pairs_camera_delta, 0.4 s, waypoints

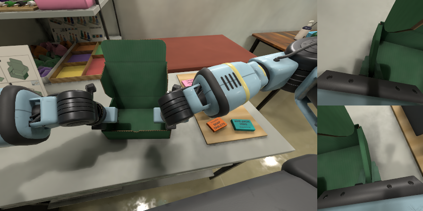R 38 57 483, -1 24 97, 100 -1 1, 9. L -192 54 472, -1 22 97, 100 -2 1, 9. Base. Head -13 48. Camera 423, 0 -67 -75

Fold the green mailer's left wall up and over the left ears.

R: position x=-1 y=+0 z=+0 rotation rx=+0.5 ry=-0.5 rz=-0.3 grip=-3 | L: position x=-1 y=+13 z=+15 rotation rx=-0.2 ry=-0.3 rz=-0.4 grip=-1 | base forward=+0 left=+0 turn_left=+0.0
